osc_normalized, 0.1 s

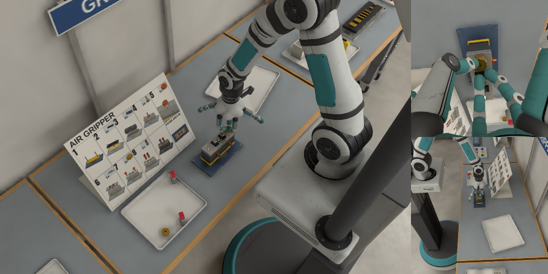R 432 -18 128, -1 0 -100, -48 88 1, 16, tips 0 -16 146, 112 -37 129, 9 13 147, -10 13 146, -112 -36 129. Base. Camera -55 656 1217, 38 -44 -81, -74 -67 1

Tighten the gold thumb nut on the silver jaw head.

[0.003, 0.000, 0.000, -0.001, 0.001, 0.326, 0.79, 0.000, 0.000, 0.000, 0.000, 0.000, 0.000, 0.000, 0.000, 0.000, 0.000, 0.000, 0.000, 0.000, 0.000, 0.000, 0.000, 0.000, 0.000]
